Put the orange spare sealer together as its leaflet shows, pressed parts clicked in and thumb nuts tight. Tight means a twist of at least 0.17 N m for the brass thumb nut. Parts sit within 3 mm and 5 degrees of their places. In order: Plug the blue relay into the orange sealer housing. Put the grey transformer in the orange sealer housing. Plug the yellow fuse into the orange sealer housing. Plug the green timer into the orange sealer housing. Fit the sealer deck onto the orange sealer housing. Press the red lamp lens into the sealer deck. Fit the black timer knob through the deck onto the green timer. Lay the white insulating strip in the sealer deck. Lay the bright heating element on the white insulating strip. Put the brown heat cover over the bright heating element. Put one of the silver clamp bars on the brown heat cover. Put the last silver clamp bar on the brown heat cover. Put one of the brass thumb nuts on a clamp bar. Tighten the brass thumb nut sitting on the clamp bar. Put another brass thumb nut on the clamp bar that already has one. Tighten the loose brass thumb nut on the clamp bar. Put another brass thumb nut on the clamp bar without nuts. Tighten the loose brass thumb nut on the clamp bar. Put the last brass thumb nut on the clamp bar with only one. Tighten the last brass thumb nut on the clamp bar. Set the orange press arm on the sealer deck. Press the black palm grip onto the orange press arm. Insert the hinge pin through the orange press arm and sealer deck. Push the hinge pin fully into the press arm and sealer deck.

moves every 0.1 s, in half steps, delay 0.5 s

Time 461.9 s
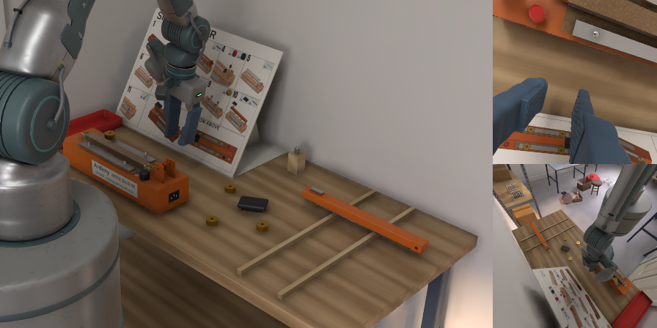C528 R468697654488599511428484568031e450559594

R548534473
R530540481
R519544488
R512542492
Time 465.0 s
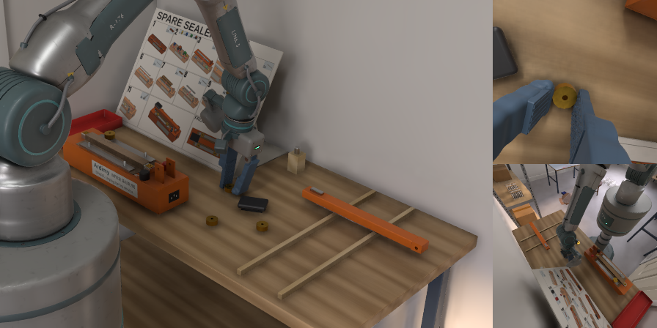C528 R495718642489599510428485568024e470574594

hold
R500498497500500500500
hold
hold
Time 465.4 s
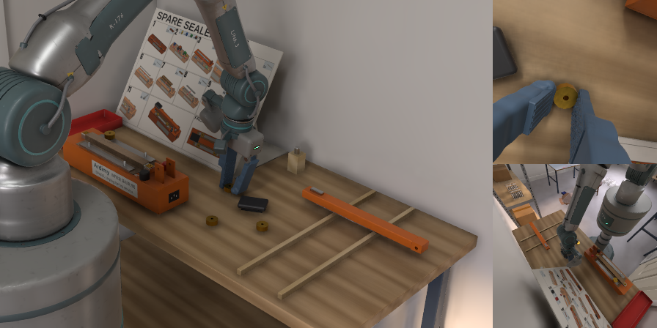C528 R495718642490599510428485568022e470574594

hold
hold
hold
R499498499
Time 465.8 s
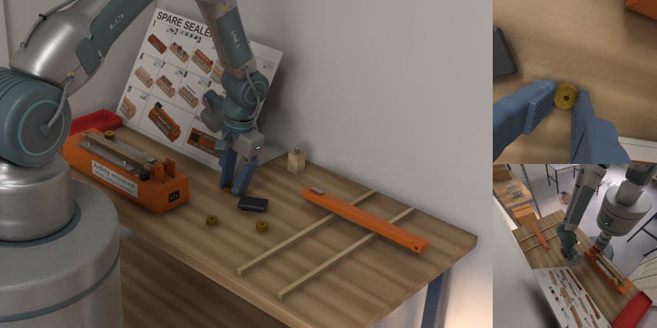C528 R495718641489599511428485568021e470574594

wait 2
R493480499
R486460498
R476436497
R466426496
R449430503
R432444507
R423454508
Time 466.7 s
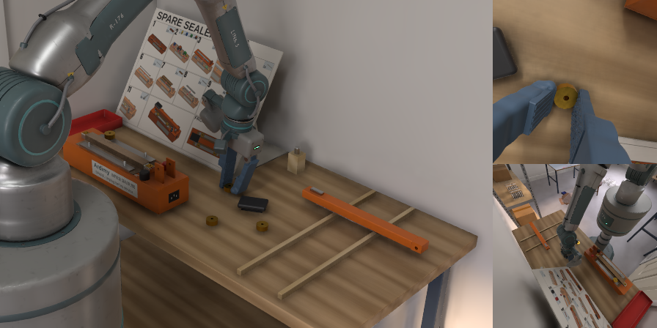C528 R494716642489599511428485568021e468571593

R421458510
R421462510
R420468511
R416480513
